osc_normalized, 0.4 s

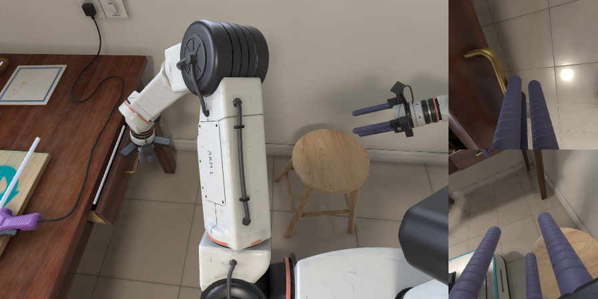R 562 -56 762, 7 86 -51, 90 17 41, 59. L 471 590 661, 0 24 -97, 0 -97 -24, 13. Camera -5 210 1460, 55 13 -83, 12 -99 -8

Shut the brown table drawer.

[0.000, 0.000, 0.000, 0.000, 0.000, 0.000, -0.02, -0.001, 0.052, -0.008, 0.049, 0.009, 0.002, 0.76]
